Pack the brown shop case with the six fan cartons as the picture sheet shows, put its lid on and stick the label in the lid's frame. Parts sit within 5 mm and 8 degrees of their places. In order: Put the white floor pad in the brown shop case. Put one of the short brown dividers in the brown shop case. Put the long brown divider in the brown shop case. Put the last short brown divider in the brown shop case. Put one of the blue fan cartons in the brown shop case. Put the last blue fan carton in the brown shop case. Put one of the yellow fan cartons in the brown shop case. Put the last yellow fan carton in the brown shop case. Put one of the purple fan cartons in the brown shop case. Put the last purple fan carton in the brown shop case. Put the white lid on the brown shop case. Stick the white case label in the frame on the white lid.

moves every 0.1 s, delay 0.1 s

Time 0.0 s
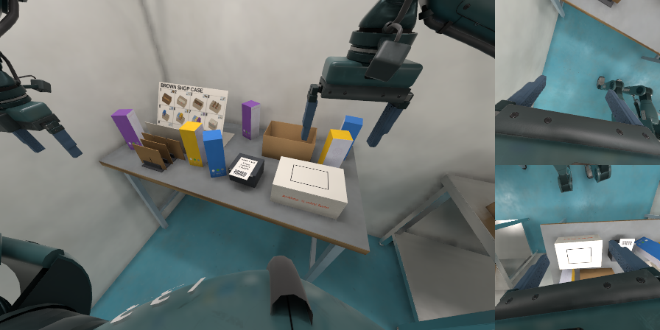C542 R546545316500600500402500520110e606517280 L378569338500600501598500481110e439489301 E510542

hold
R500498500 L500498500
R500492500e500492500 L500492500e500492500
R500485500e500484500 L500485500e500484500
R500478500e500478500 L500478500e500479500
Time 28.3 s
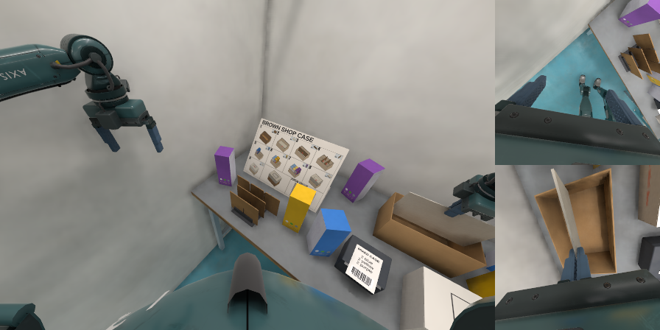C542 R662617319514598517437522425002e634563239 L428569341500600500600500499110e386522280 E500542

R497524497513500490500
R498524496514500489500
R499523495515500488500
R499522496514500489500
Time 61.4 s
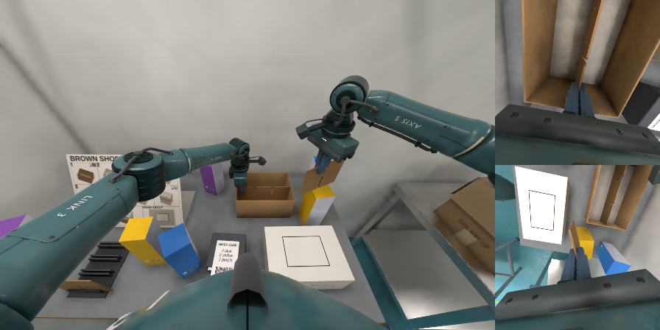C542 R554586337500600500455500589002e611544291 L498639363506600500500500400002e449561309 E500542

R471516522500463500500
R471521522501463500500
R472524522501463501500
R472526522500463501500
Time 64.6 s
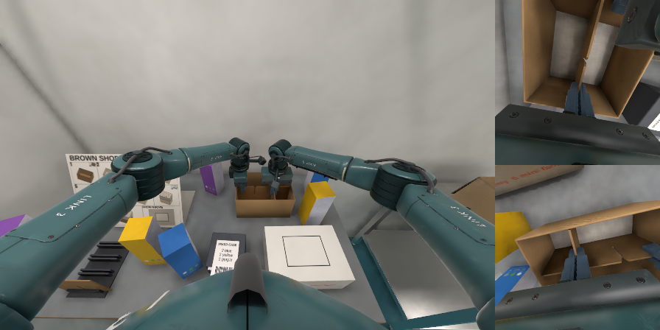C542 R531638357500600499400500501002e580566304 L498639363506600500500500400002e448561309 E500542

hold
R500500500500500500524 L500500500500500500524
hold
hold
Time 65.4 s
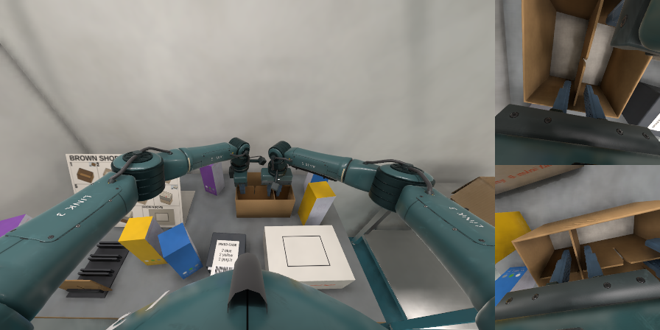C542 R531639357500600500400500501026e580566303 L498639363506600500500500400026e448561309 E500542

R501477500 L498478499500501500500
R503457501 L496459497500503500504
R510447503 L484458488500513500500
R517449505 L470468478500523501500
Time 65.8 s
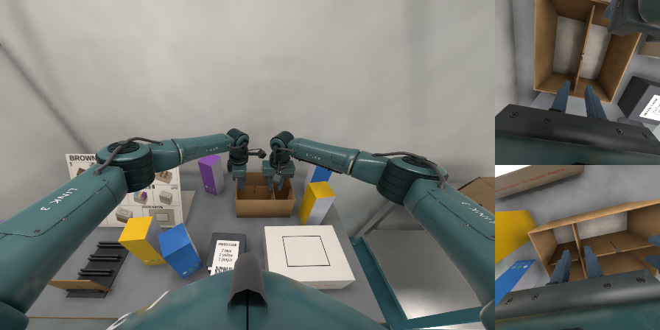C542 R532627357500600500400500501026e583562304 L497627362506600501496501400030e444556310 E500542

R524452508 L460480471499531501500
R528455508 L457487468499534501500
R531455509 L455491467499536500500
R532456509 L455490467500536500500e451487481
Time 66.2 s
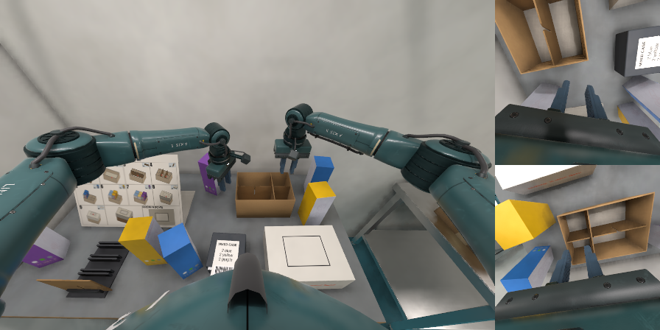C542 R542607360500600500400500501026e590552303 L481619350504600499453501412030e422549308 E500542

R531456510 L454490466499536501500
R531456509 L455490467499536501500
R531456510 L455491467499536501500
R530456510 L455491467499536500500
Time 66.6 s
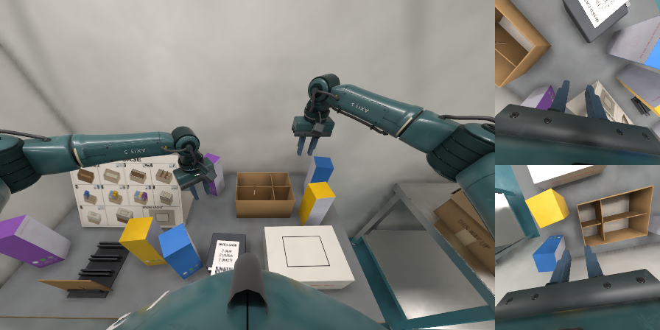C542 R556589364500600500400500501026e596543302 L462615337503600498415501447030e402545298 E500542

R531456509 L455491467500536500500
R529458508 L455491467500536501500
R518473505 L455493468500536501500
L455497468499536500500
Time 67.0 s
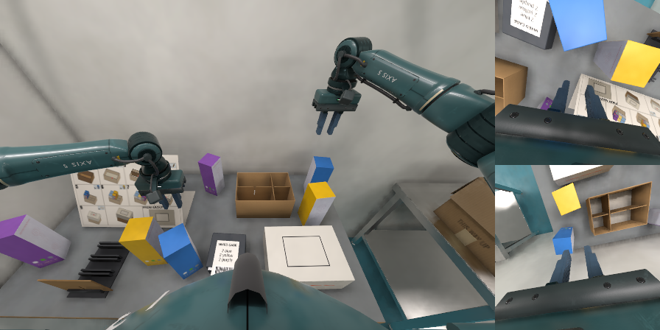C542 R568571368499600500400499501026e597534301 L443611323500600498400500496030e385542283 E500542

L455500467499536500500
L456500467500536500500
L456500467500536500500
R501500500 L456501468500536500500
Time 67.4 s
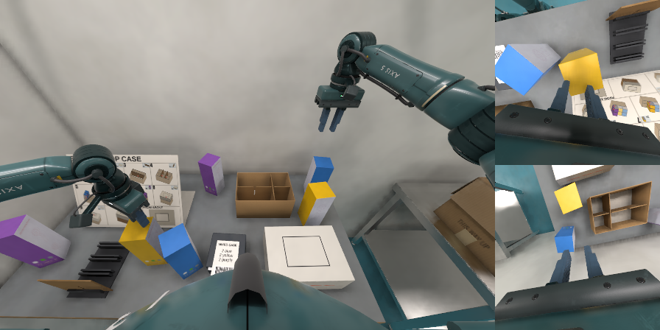C542 R568570368500600499400500501026e597533301 L424610310500600499412500547030e372542262 E500542

L456501468500536500500
L456502468500536500500
L457508469500536499500e500502443
L458515470500535499500e504503448
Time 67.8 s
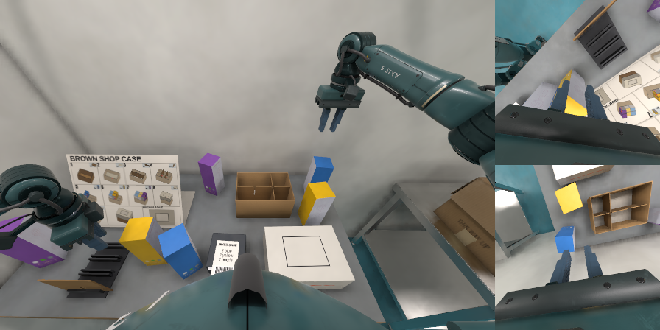C542 R569570368500600499400500501026e597533301 L405611296499600500446500584030e367542236 E500542

L458518470500535500500e507502453
L460518471500533500500e509500459
L470514478500525500500
L481509486500516500500
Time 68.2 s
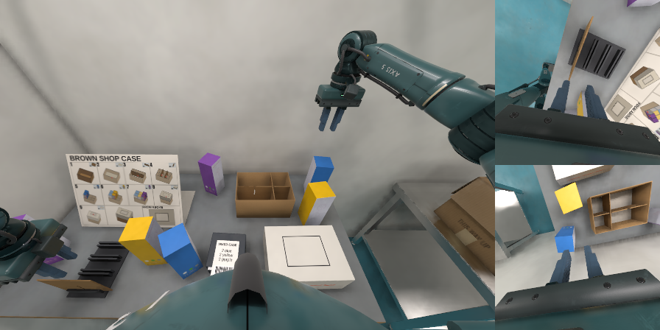C542 R568570368500600500400500501026e597533301 L387618284500600500492500600030e370542215 E500542

L491504494499508500500
L497501498
hold
hold
L499518500
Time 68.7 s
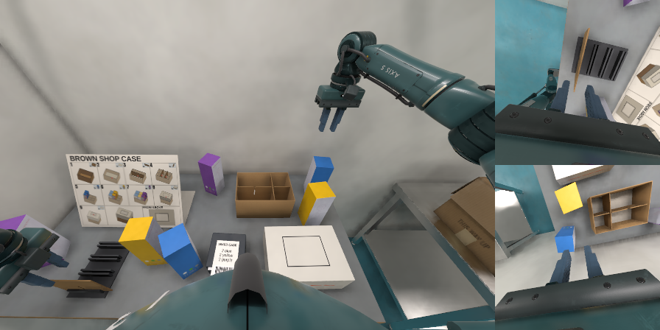C542 R568570368500600499400500501026e597533301 L384620281500600499502501600030e371542211 E500542

L498535501500499500500
L498540501
L499533500
R500500500 L500525499
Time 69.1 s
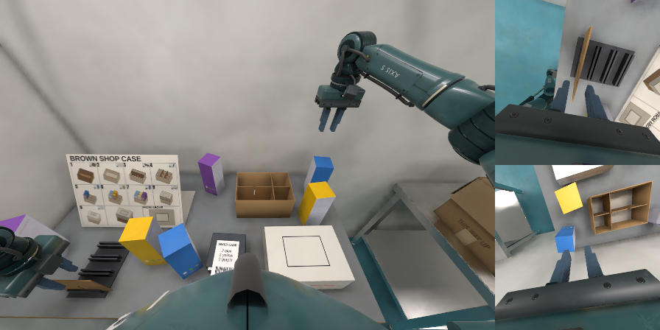C542 R569570368500600499400500501026e597533301 L383631282500600499501501600030e369542217 E500542

L500519500
L500510500
L500503500
hold
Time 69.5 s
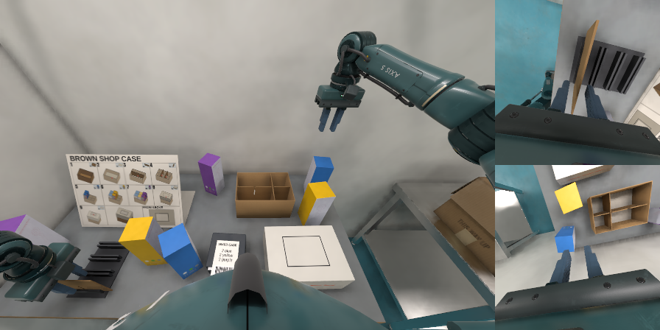C542 R568570368500600499400500501026e597533301 L383640281500600499501501600030e368542222 E500542

hold
L500500500501500500470
Le502503497
L500500500500500500500
hold
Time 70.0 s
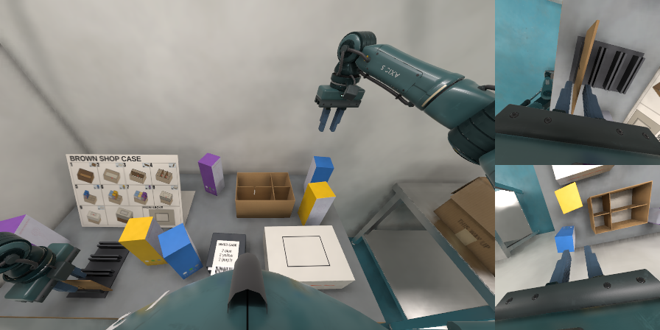C542 R568570368500600499400500501026e596533301 L383640281500600500501500600016e368542221 E500542

hold
hold
hold
hold
L501488500
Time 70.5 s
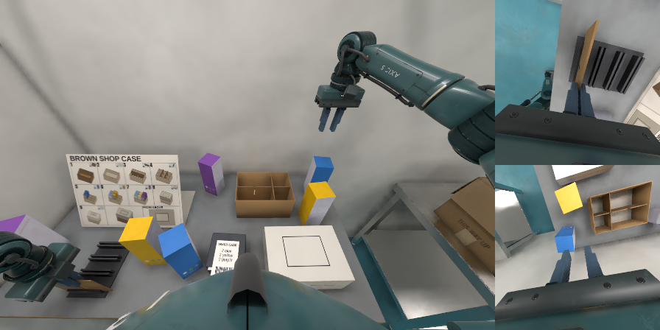C542 R568570368500600499400500501026e596533301 L383640282500600500501500600002e368542221 E500542

L502466501500501500500
L507451505500503500500
L515449510500505500500e503503490
L522451514499507500500
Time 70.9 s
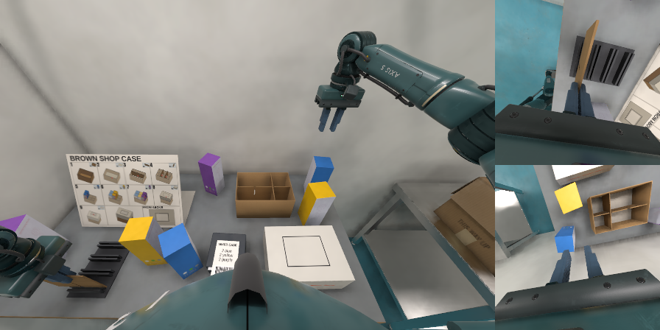C542 R568570368500600500400500501026e596533301 L384628282500600500503500600002e370542216 E500542

L525453516499509500500
L527453516500510500500
L527453516500510500500
L529456517500510500500
